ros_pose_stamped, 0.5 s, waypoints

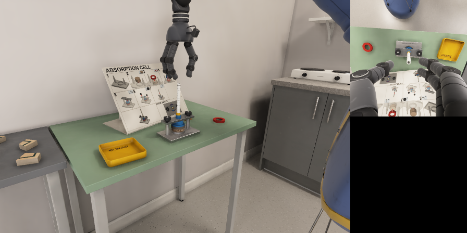R 685 25 258, 0 0 -100, 17 98 0, 61, tips 0 -49 177, 15 34 178, -15 34 178. Base. Camera 169 646 359, 62 -71 -33, -75 -66 1
pose: {position: {x: 0.6852, y: 0.0255, z: 0.2578}, orientation: {x: -0.087, y: -0.996, z: 0.000, w: 0.001}}
gripper: {position: 0.0605}
thumb: {thumb_x: 0.0000, thumb_y: -0.0488, thumb_z: 0.1770}
index: {index_x: 0.0152, index_y: 0.0342, index_z: 0.1784}
middle: {middle_x: -0.0152, middle_y: 0.0342, middle_z: 0.1784}
base: {forward: 0.0000, left: 0.0000, turn_left: 0.000}

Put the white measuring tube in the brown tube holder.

pose: {position: {x: 0.6854, y: 0.0256, z: 0.2582}, orientation: {x: -0.087, y: -0.996, z: -0.001, w: 0.001}}
gripper: {position: 0.0293}
thumb: {thumb_x: 0.0000, thumb_y: -0.0240, thumb_z: 0.1731}
index: {index_x: 0.0152, index_y: 0.0188, index_z: 0.1753}
middle: {middle_x: -0.0152, middle_y: 0.0188, middle_z: 0.1753}
base: {forward: -0.0002, left: 0.0003, turn_left: 0.001}
